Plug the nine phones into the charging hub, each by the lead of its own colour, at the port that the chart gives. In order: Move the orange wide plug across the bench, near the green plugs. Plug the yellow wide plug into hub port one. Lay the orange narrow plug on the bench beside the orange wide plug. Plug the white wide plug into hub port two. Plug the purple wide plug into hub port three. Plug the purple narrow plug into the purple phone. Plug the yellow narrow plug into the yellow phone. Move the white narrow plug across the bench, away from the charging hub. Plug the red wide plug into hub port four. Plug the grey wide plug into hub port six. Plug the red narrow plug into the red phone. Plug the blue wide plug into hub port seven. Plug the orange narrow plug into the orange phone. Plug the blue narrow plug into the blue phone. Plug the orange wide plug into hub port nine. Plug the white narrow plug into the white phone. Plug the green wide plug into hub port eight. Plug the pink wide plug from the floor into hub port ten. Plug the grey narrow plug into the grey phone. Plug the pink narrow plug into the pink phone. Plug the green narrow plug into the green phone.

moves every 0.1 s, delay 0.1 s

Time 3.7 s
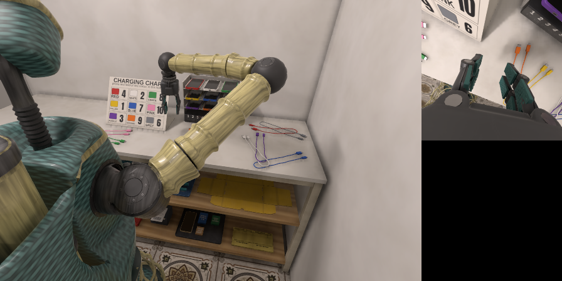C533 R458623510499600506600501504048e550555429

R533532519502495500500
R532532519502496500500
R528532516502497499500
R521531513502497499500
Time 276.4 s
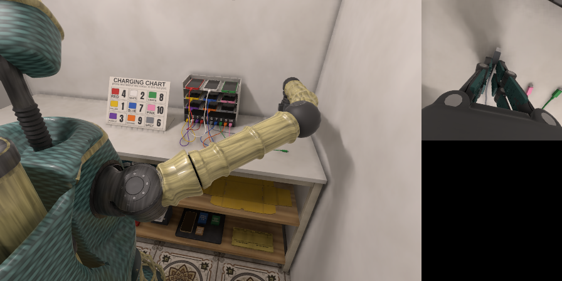C533 R603645522506600500492501400011e573577404

R457478487499479499500
R455483486499477499500e507497480
R454485485499475500500
R455488486500472500500
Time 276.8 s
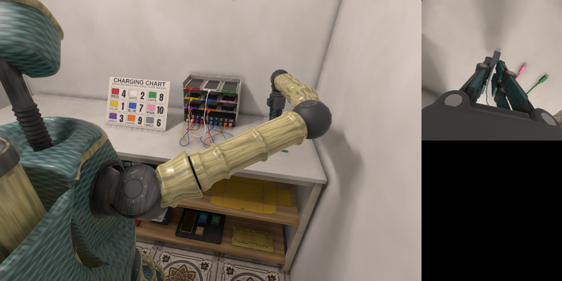C533 R584636517508600502525500403011e576574395

R453489488500471500500
R452489488500471499500
R451489488500471499500
R451490489500471500500
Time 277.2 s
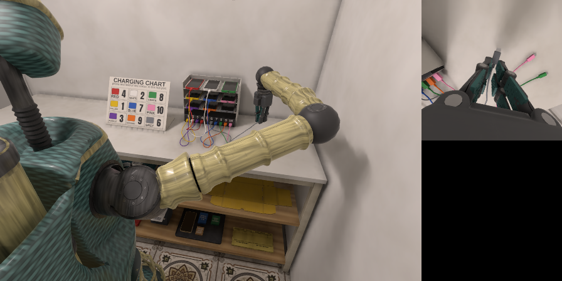C533 R564631513508599506563500423011e577573389

R450492491500472500500
R450495494500474500500
R449496498500475500500
R450497503501478500500
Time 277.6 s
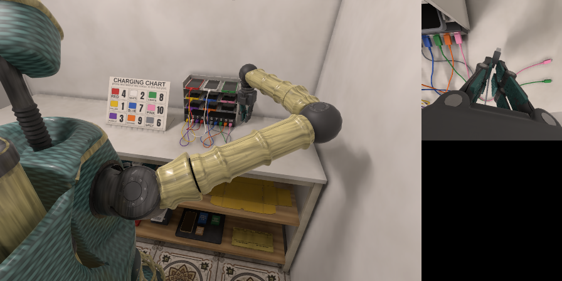C533 R543628510506599510589499454011e576571391

R454498508501481500500
R464501514500485501500
R475503519500490501500
R487506520500494501500
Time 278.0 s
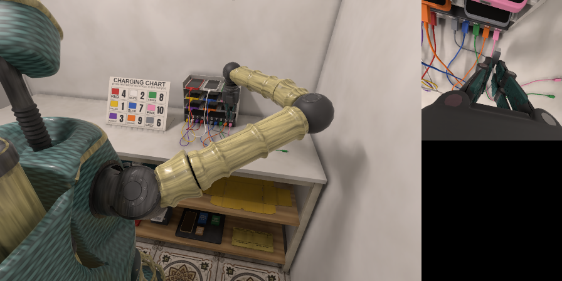C533 R525628515503599511598500478011e572567400

R495506517
R499504510501500500500
hold
hold
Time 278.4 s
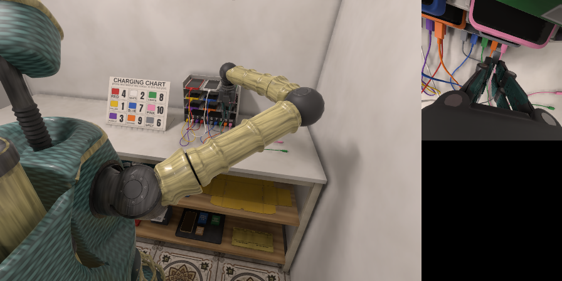C533 R524630521502599512598500482011e570567404

hold
R499500500
hold
R499500500
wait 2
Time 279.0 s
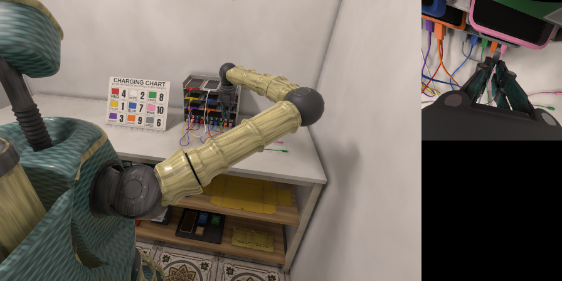C533 R523630521502599512598500482011e570567404

hold
R498500501
R498500504
R498500505
R498500505
R500500505
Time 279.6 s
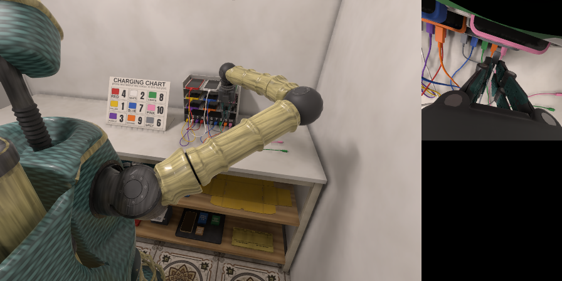C533 R523631523502599512598500482011e569567406

R501500505
R501499505
R501499506
R501500507
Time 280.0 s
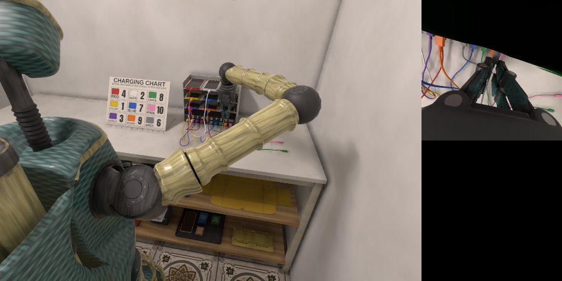C533 R523631524502599511598500482011e568566407

R501500508e499503504
R501500508
R500500500501500500500
hold
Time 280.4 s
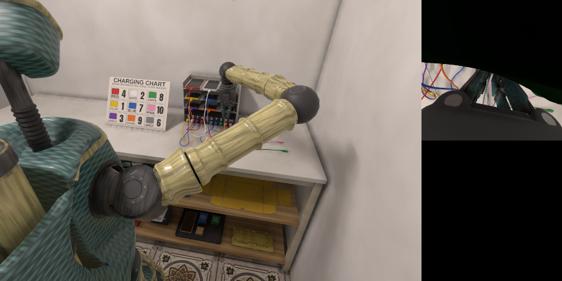C533 R523631525502599510598500482011e568567408

hold
hold
R499500501
hold
R499500501500499500514
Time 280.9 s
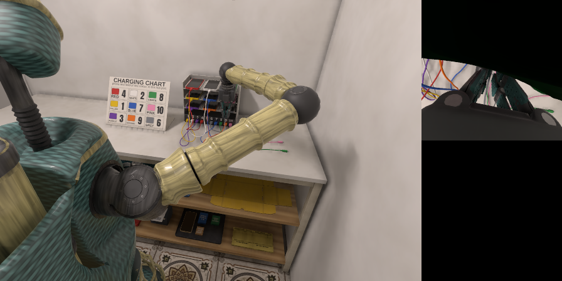C533 R523631525502599512598500481011e569567408

R498500501500499500506
R497499500
R498494498
R499489496
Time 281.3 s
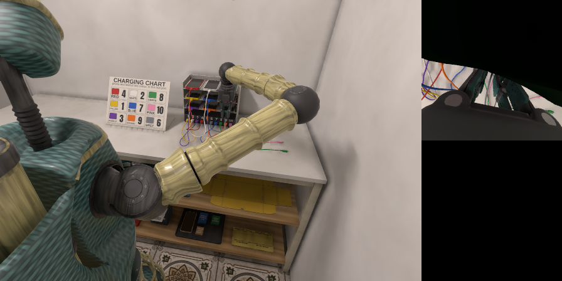C533 R523630525502599512598500482017e568567408

R499486495
R501485492
R505487487500502500500
R513491483500505500531
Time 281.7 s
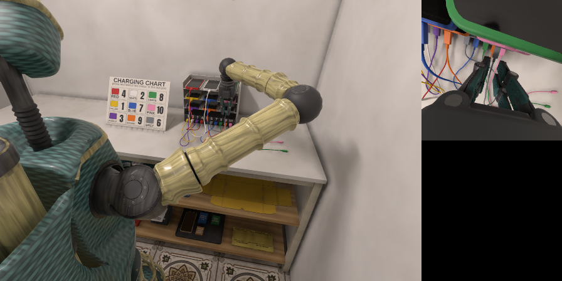C533 R524624521502599512598500481018e570566404

R525497480499511500500
R535504478498518500500
R542508478498524500500
R544509481498528501500
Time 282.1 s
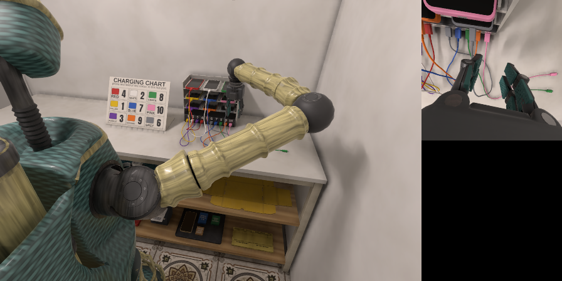C533 R538625512504599509590500457049e575569393

R544510484498531501500
R542510486498531501500
R541512487498531501500
R541512488498531501500
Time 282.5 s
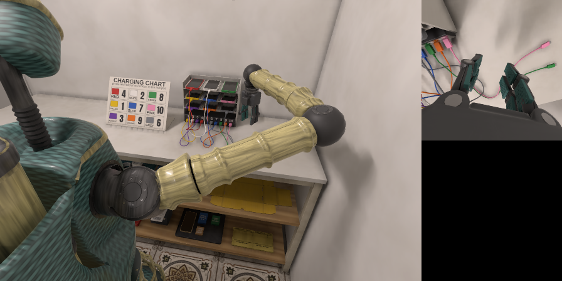C533 R556630505505600505561501421049e579574384

R543513489498531502500
R544514490499531502500
R545516492499529501500
R542517494499525501500
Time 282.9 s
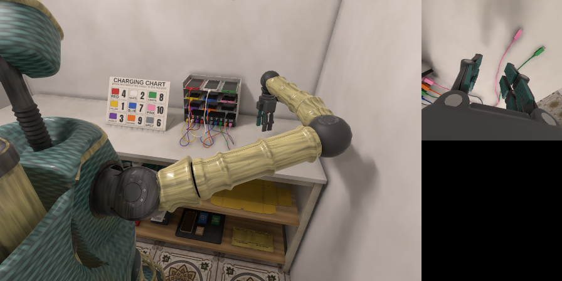C533 R576637500503600501519500402049e581579379

R535517495500520501500
R527518495500514500500
R516517497500507500500
R507513499
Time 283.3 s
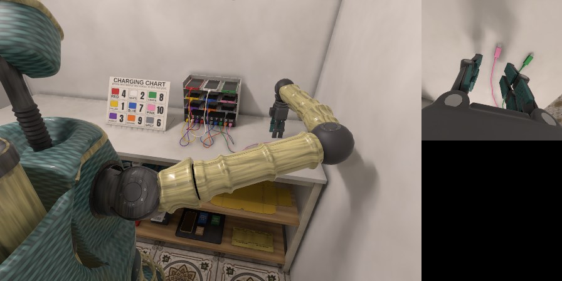C533 R588645497501600500497500400049e583582377

R501506500
hold
R498499500
hold
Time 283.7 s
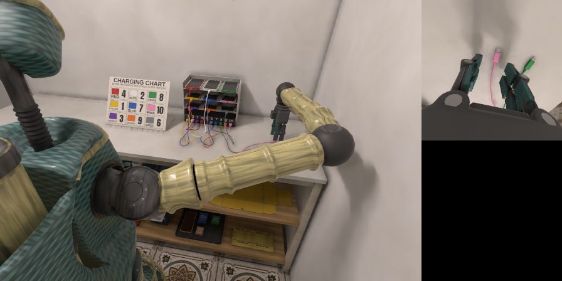C533 R589646497501600500497500400049e583583377

hold
hold
R501499499
hold
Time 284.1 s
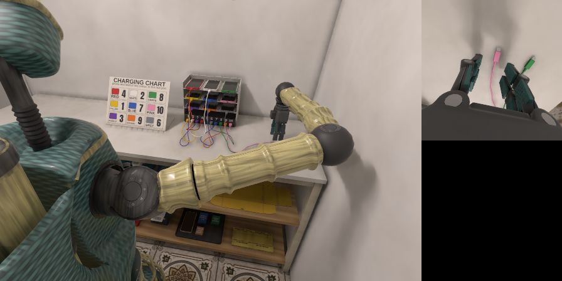C533 R589646497501600500497500400049e583583377

hold
hold
R498502498500498499472
R498505496500496499500
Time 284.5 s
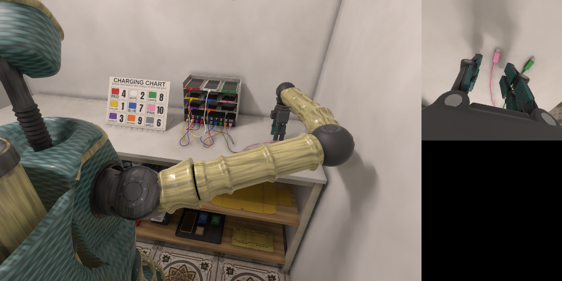C533 R589647497502600500498500400044e583583377

R499509496500497500500
R499511497
R499511498500499500500
R499509499
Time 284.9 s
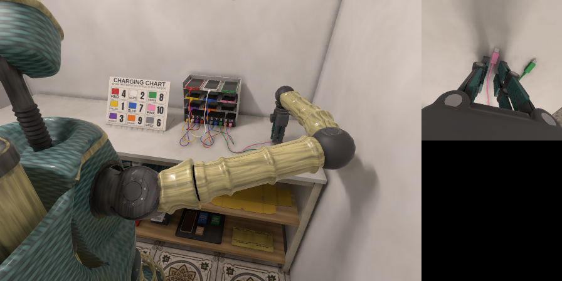C533 R589651495502600500501500400020e583585375

R499507499
R499505500500500500488
hold
hold
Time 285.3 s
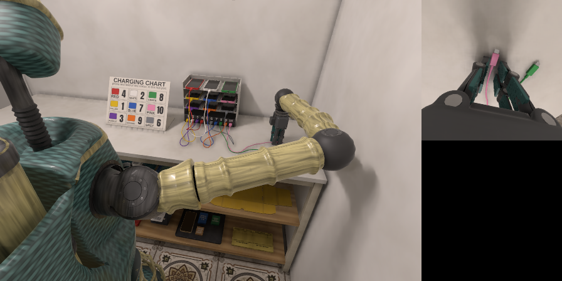C533 R589653495502600500502500400012e583585375

hold
R499499500
R498490500500499500500
R494478500500498500490
R485466501500493500500
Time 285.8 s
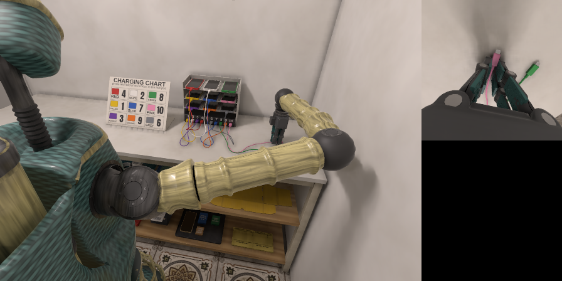C533 R588651495501600500503500400012e583584375

R477460502500486499500
R469461501500481499500
R463463500500479500500
R460466501499476500500
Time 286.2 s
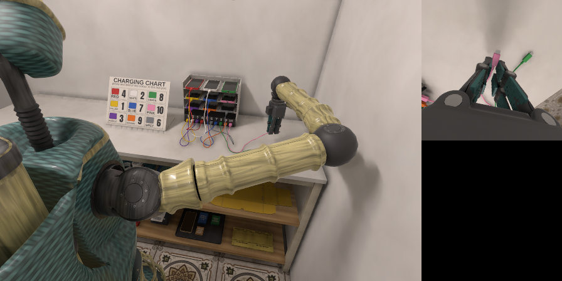C533 R578635496502600501525501403011e582579375

R459469503499474500500
R458472505500473500500
R459475505500472500500
R457479506500472500500
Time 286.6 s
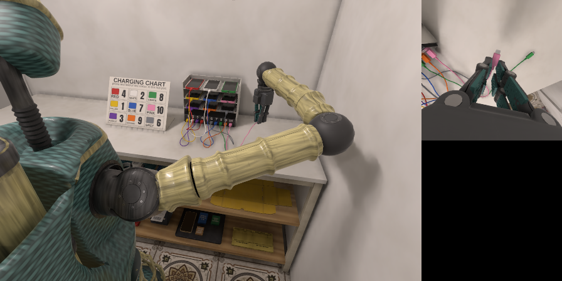C533 R560622498503600502560500420011e579572380

R454482509500472500500e492489518
R453486512500473500500
R454491516500475501500
R456495521500478501500
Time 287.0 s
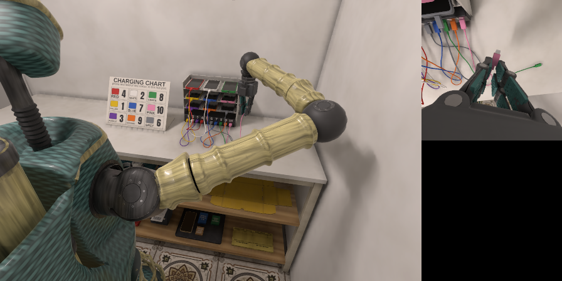C533 R540615503502600503588499452011e575566389

R458497525500480500500
R468500528500483500500
R479503529501488501500
R491506525501494501500
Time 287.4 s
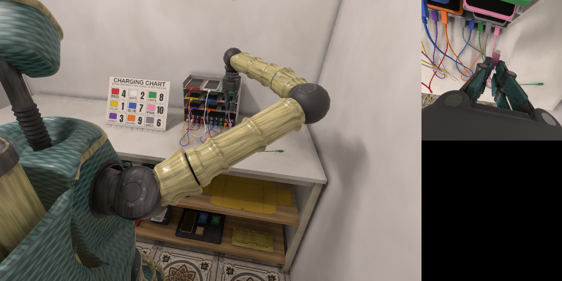C533 R525614515501600502598499478011e568561403

R499506519501498500500
R501503511
hold
hold
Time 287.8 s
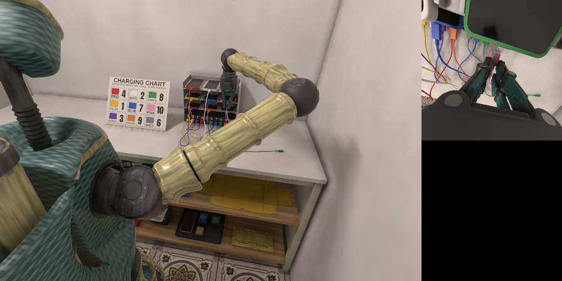C533 R524616522501600503598500482011e566561408

hold
hold
hold
hold
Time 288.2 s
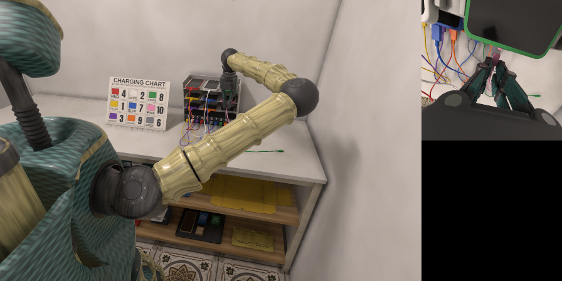C533 R524616522501600503598500482011e566561408

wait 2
R498499502
R497498504
R497498505
R499499505
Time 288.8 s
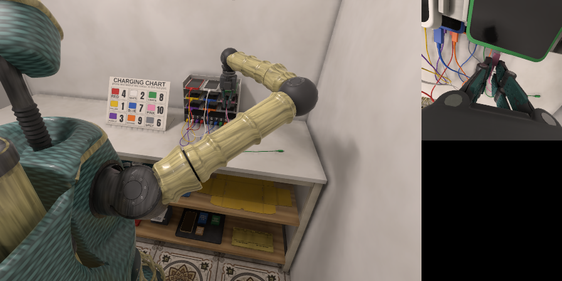C533 R523616524501600503598500482011e565561409

R500499505
R500499505
R500499505
R500499505
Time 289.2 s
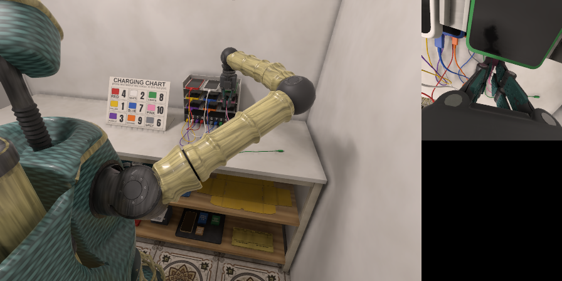C533 R524616525501600502598500482011e564560411

R500499506
R500499508
R500500509
R499500500500500500500
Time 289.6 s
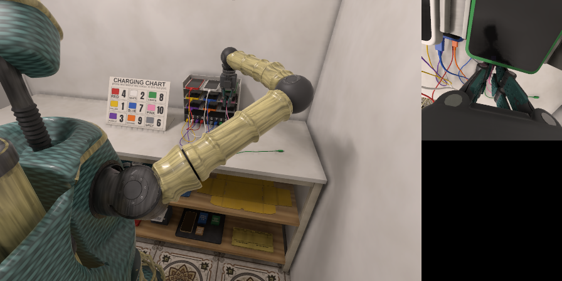C533 R524616526500600501598500482011e563560412

R500500500501500500500
hold
hold
hold
hold
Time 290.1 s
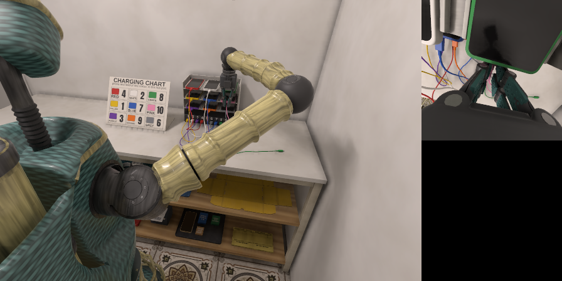C533 R524616526501600502598500482011e564560412

R499500500
hold
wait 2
R500500500500500500514
R499499500500500500505
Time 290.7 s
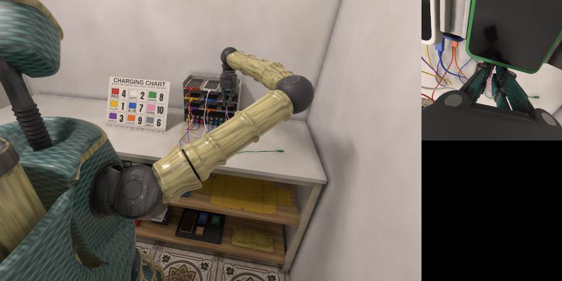C533 R524616526501600502598500482013e564560411

hold
R498499500501500500500
hold
R500497499
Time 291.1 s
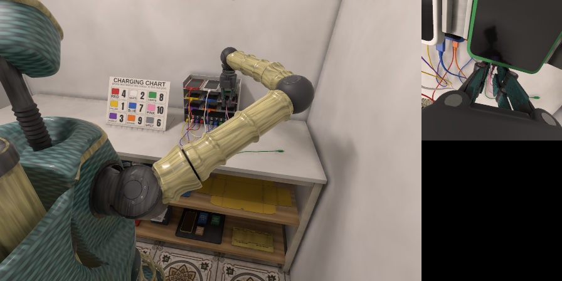C533 R523616526500600503598500482017e564560411

R500493499
R499489496
R498485493
R500485488500501500500
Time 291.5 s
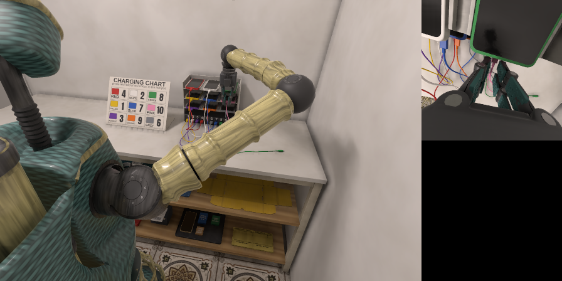C533 R523611525500600503598500482016e564559410

R504488481500502500532
R512494473500506500500
R520500466499511500500
R527505463499517500500
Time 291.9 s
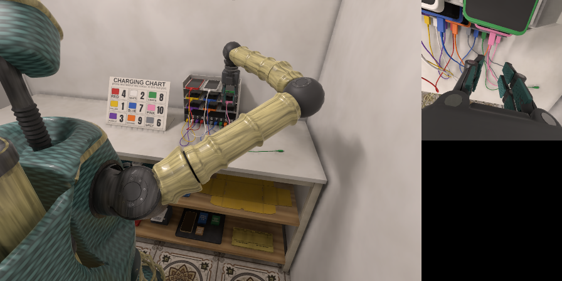C533 R528609513501600503596500472049e569560399

R532510463499521500500
R534513465499523500500
R535514467499525500500
R536516469499527500500
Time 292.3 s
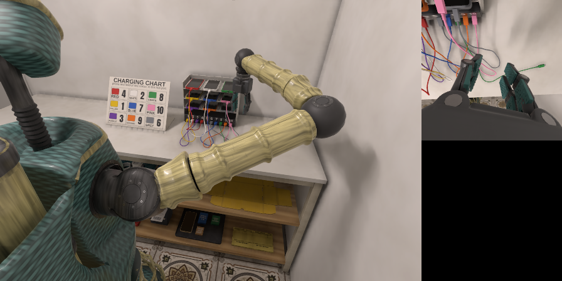C533 R542614497502600502581500442049e578568382

R536518472499528500500
R538520475500529500500
R537520476500528500500
R537521478499527500500
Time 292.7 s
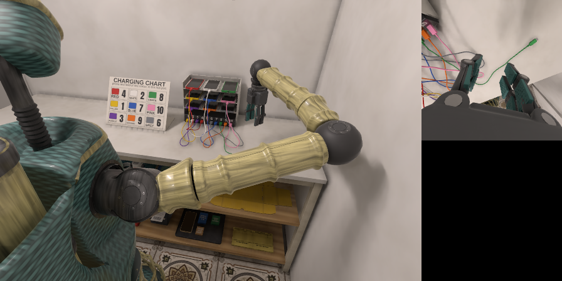C533 R558622485502600502549501413049e583580368

R538522482499526500500
R538526485499524500500
R537529488500521500500
R533530491500518499500
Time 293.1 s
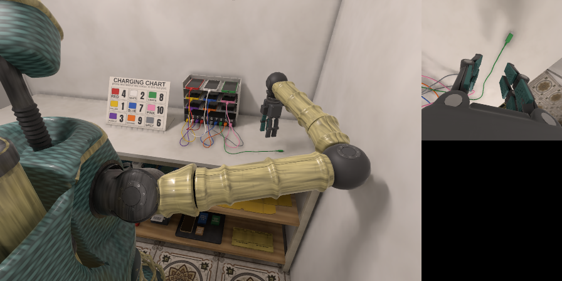C533 R575634478501600501515501401049e586590358

R527528494500514499500
R518524495500508499500
R509518497500503499500
R502510499
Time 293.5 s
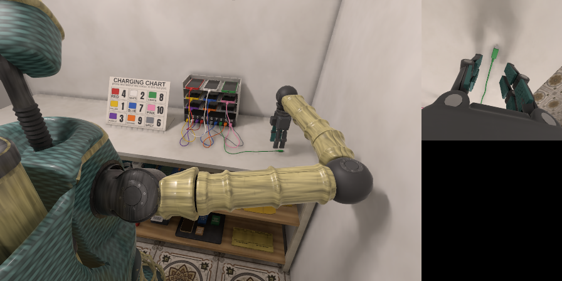C533 R584645475502600500501500400049e587596355

R499503500500500500500
hold
hold
hold
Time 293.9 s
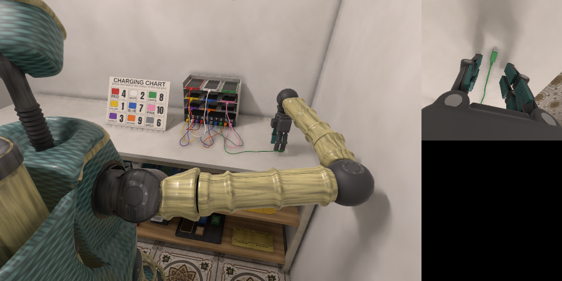C533 R584646475501600500501500400049e587596355

hold
hold
R499500501
hold
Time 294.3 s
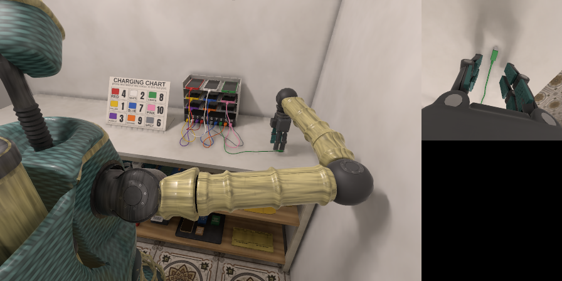C533 R583646475502600500501500400049e587595355

R500501500
hold
hold
R500502500500500500472
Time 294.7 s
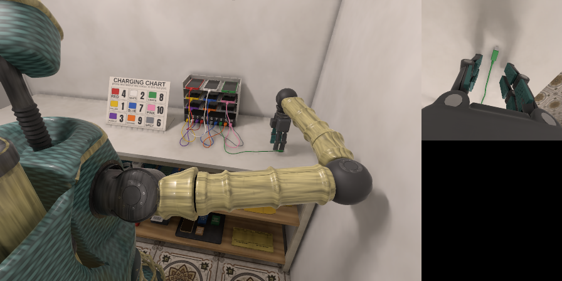C533 R584646475501600500501500400049e587596355

R499505500
R499510499500499500500
R500513499
R500513499
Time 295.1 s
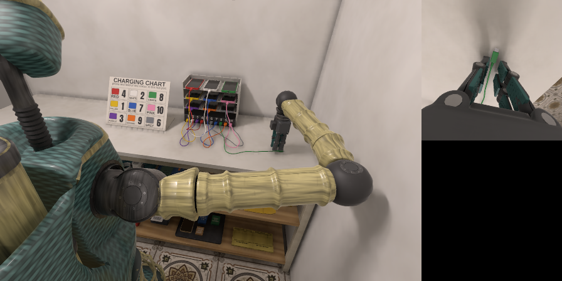C533 R584650475501600500502500400021e587597355

R499510500
R499507500
R499505500500500499488
R500504500
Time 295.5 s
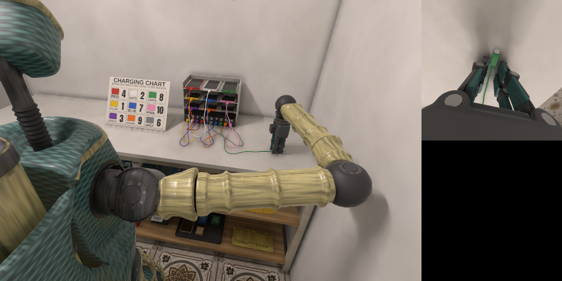C533 R584653475502600500502500400020e587597355

hold
R500504500500500500500
R500502500
R498492501
R494479502500498500490
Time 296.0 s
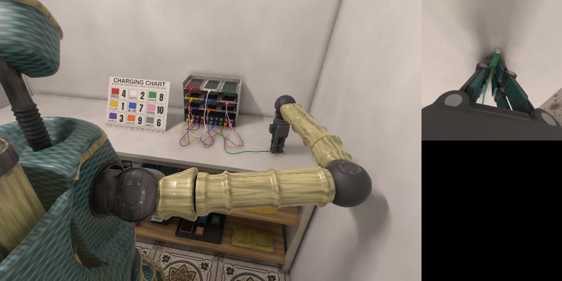C533 R584653475502600500502500400012e587597355

R486465505500493500500
R479458508500488500500
R473456511500485500500
R469456513500482499500e495478519
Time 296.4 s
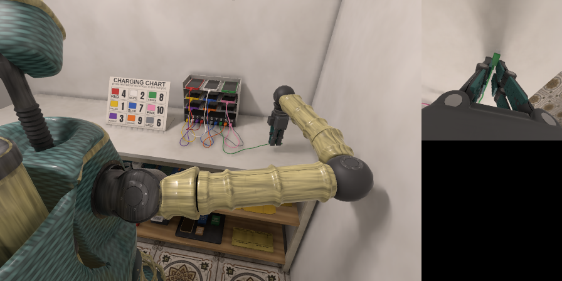C533 R578639478501600501515501401011e586590359

R468458514499480499500e495480518
R467460514499478500500e494478518
R467463513500477500500
R468466513500476500500
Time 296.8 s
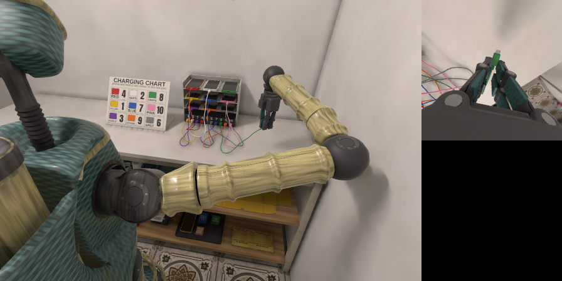C533 R564621484502600501545500410011e583579368

R468469514500475501500
R468473515500475501500
R466476518500476501500
R462476523500477500500
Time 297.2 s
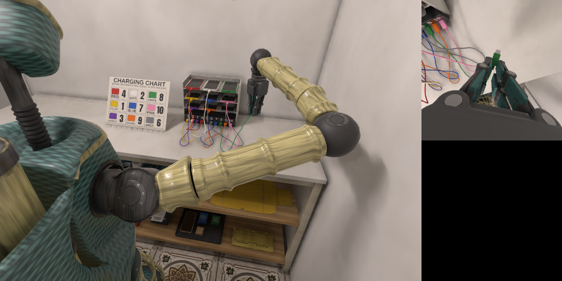C533 R550608491501600501574500433011e579569378

R460479526500477500500
R460484528501478500500
R462490530501480500500
R466495533500483500500
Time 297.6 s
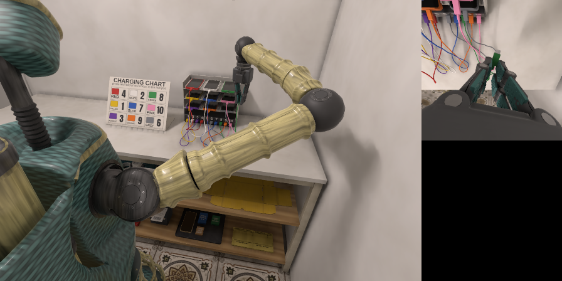C533 R534599504501600502593499462011e571558392

R472500535500486500500
R480503534501489501500
R491505527501494501500
R499506520501498500500
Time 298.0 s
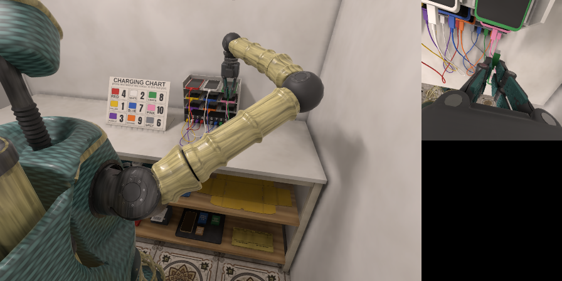C533 R523600519500600501598500481011e564555406

R500503510
R500501503
hold
hold
